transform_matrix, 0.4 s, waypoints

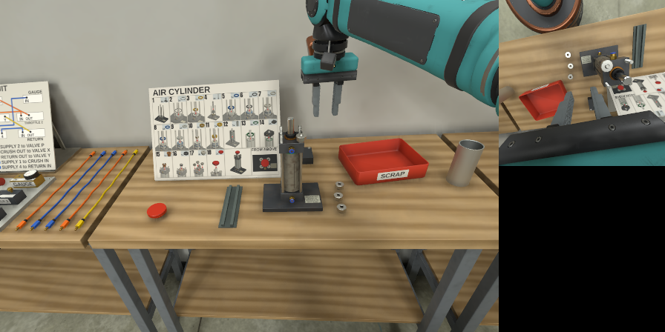R 571 57 263, 0 0 -100, 20 98 0, 32. Base. Camera -18 317 539, 83 -10 -56, -17 -98 -9
matrix: -0.980 0.199 0.004 0.571 0.199 0.980 0.001 0.057 -0.004 0.002 -1.000 0.263; gripper: 0.032
base: 0.000 0.000 0.000

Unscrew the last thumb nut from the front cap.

matrix: -0.983 0.183 0.002 0.550 0.183 0.983 0.004 0.120 -0.001 0.005 -1.000 0.270
